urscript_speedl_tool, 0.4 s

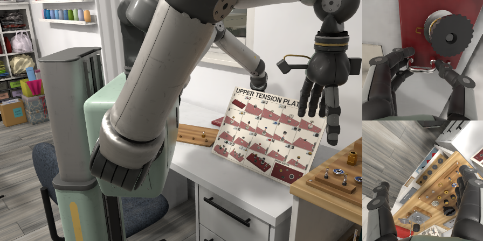R 280 253 629, 0 100 0, 11 0 99, 126, tips 0 -75 145, 23 74 147, 0 74 147, -23 74 147. L 330 585 1430, -2 100 -1, 74 2 67, 49, tips 0 32 145, 23 -23 145, 0 -35 147, -23 -23 146. Base. Camera 629, -1 35 94, 100 4 0

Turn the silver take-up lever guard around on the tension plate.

speedl(in_tool([0.000, 0.000, 0.000, 0.00, 0.00, 0.00]), a=5) # right
rq_move(0) # right
set_thumb([0.000, 0.000, 0.000]) # right
set_index([0.000, 0.000, 0.000]) # right
set_middle([0.000, 0.000, 0.000]) # right
set_ring([0.000, 0.000, 0.000]) # right
speedl(in_tool([-0.003, 0.000, -0.011, 0.00, 0.00, 0.00]), a=5) # left
rq_move(185) # left
set_thumb([0.000, -0.002, 0.000]) # left
set_index([0.000, -0.001, 0.001]) # left
set_middle([0.000, 0.002, 0.000]) # left
set_ring([0.000, -0.001, 0.000]) # left
set_base([0.000, 0.000, 0.000])
